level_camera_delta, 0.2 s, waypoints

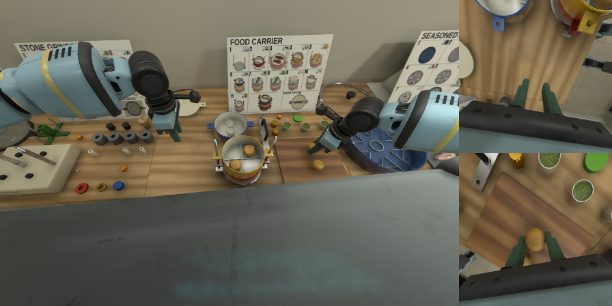R 325 505 314, -15 98 12, 64 0 77, 38. L -171 408 305, 0 100 0, 5 0 -100, 27. Base. Head -6 60. Camera 555, 0 87 50, 100 0 0

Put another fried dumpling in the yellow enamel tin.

R496463499500500500499 L500500500 B500500500 E501500
